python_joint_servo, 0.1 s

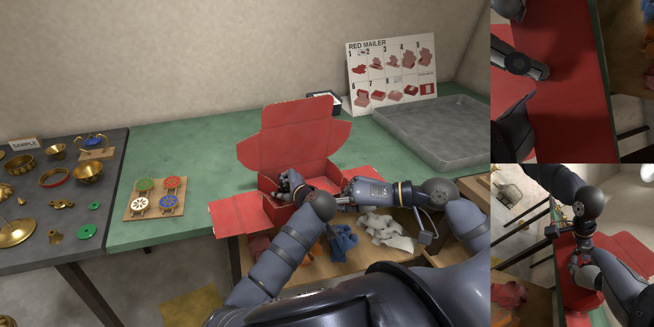R joints 1 20 -16 122 53 -55 -55, 465 -58 878, 52 29 -80, 22 86 45, 0, tips 33 78 94, 30 110 121, 5 40 64, -9 38 58, -22 37 55. L joints 25 15 -50 106 -25 -75 -6, 572 93 866, 56 60 -57, -75 66 -4, 0, tips 13 -40 124, 17 -51 125, 6 -45 62, -10 -43 56, -22 -42 51. Torso joints 685. Base. Camera 11 282 1444, 77 -14 -62, -22 -98 -4
right.servo_j([0.017, 0.348, -0.281, 2.136, 0.930, -0.952, -0.958])
right.gripper.move(0.000)
right.move_thumb(0.033, 0.078, 0.094)
right.move_index(0.030, 0.110, 0.121)
right.move_middle(0.005, 0.040, 0.064)
right.move_ring(-0.009, 0.038, 0.058)
right.move_little(-0.022, 0.037, 0.055)
left.servo_j([0.436, 0.257, -0.877, 1.855, -0.437, -1.314, -0.109])
left.gripper.move(0.000)
left.move_thumb(0.013, -0.040, 0.124)
left.move_index(0.017, -0.051, 0.125)
left.move_middle(0.006, -0.045, 0.062)
left.move_ring(-0.010, -0.043, 0.056)
left.move_little(-0.022, -0.042, 0.051)
torso.move(0.685)
base.move(0.000, 0.000, 0.000)

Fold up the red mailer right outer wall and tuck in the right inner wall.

right.servo_j([0.027, 0.343, -0.288, 2.114, 0.926, -0.961, -0.953])
right.move_thumb(0.033, 0.077, 0.095)
right.move_index(0.028, 0.110, 0.122)
right.move_middle(0.005, 0.041, 0.064)
right.move_ring(-0.011, 0.038, 0.059)
left.servo_j([0.430, 0.253, -0.932, 1.811, -0.551, -1.299, -0.095])
left.move_thumb(0.024, -0.079, 0.100)
left.move_index(0.027, -0.011, 0.098)
left.move_middle(0.006, -0.045, 0.063)
left.move_ring(-0.010, -0.042, 0.056)
left.move_little(-0.021, -0.042, 0.051)
base.move(0.000, 0.000, 0.001)
